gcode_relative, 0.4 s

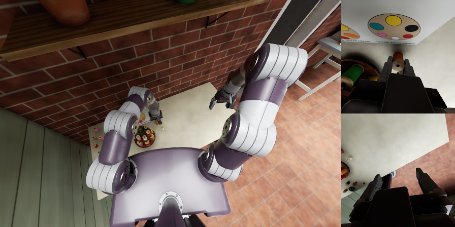R 386 -341 1131, 0 0 -100, 0 -100 0, 94. L 471 62 846, 0 0 -100, 18 -98 0, 31. Base. Camera 11 -8 1737, 51 -5 -86, -10 -100 0

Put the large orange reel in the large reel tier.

T2 G91 G1 X-1.7 Y-0.4 Z42.2 A0.0 B0.0 C0.0 S21.3
